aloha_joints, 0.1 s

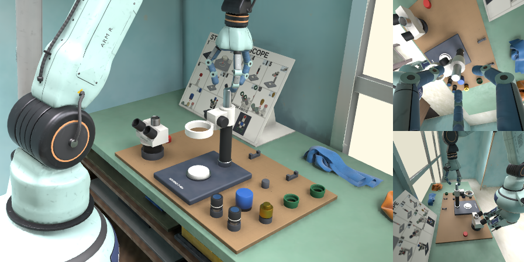R joints -34 23 85 -4 70 70, 417 286 277, -7 -3 -100, 82 -57 -4, 61, tips 0 -39 147, 33 19 146, -34 19 147. Torso joints 280. Base. Camera 40 -801 701, 23 87 -44, 97 -25 1
[-0.600, 0.395, 1.489, -0.062, 1.225, 1.228, 0.43, 0.000, -0.039, 0.147, 0.033, 0.019, 0.146, -0.034, 0.019, 0.147, 0.280, 0.000, 0.000, 0.000]

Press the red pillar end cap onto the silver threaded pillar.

[-0.600, 0.395, 1.485, -0.062, 1.232, 1.229, 0.44, 0.000, -0.040, 0.146, 0.034, 0.019, 0.146, -0.034, 0.019, 0.146, 0.280, 0.000, 0.000, 0.000]
